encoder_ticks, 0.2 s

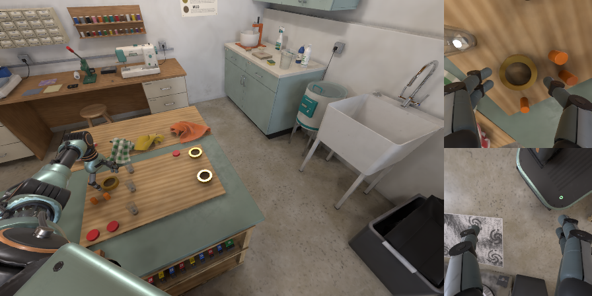R joints -41 8 86 6 -56 -50, 51 -300 640, -18 -4 -98, 61 78 -15, 126, tips 0 -75 146, 12 74 147, -12 74 147. L joints 20 56 43 52 -82 -29, 390 715 918, 0 0 -100, -99 -15 0, 85, tips 0 52 145, 12 -51 147, -12 -50 146. Torso joints 822. Base. Camera 128 33 1588, 67 26 -69, 37 -93 0
1587,2142,3030,2112,1410,1476,126,0,-75,146,12,74,147,-12,74,147,2281,2690,2538,2639,1114,1718,85,0,52,145,12,-51,147,-12,-50,146,822,0,0,2048

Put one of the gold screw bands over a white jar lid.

1587,2142,3030,2112,1411,1476,126,0,-75,146,12,74,147,-12,74,147,2309,2660,2481,2604,1150,1691,85,0,53,145,12,-52,146,-12,-50,146,822,0,0,2048
